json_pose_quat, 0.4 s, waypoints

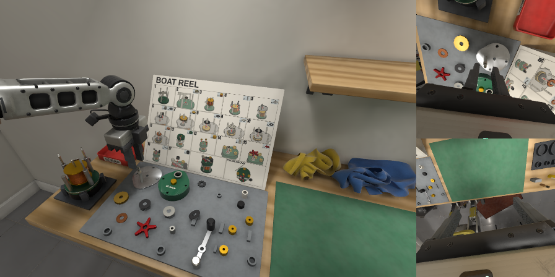R 370 -330 362, 0 0 -100, 0 -100 0, 110. L 502 319 92, 0 0 -100, 100 -9 0, 26. Base. Head 13 36. Camera 126 20 480, 79 18 -58, 23 -97 0
{"right": {"position": [0.370, -0.330, 0.362], "rotation": [0.000, -1.000, 0.000, 0.000], "gripper": 0.110}, "left": {"position": [0.502, 0.319, 0.092], "rotation": [0.001, -0.738, -0.675, 0.001], "gripper": 0.026}, "base": [0.000, 0.000, 0.000], "head": [0.229, 0.621]}

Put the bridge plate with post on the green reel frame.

{"right": {"position": [0.370, -0.330, 0.363]}, "left": {"position": [0.501, 0.316, 0.045], "rotation": [0.001, -0.735, -0.679, 0.001]}}
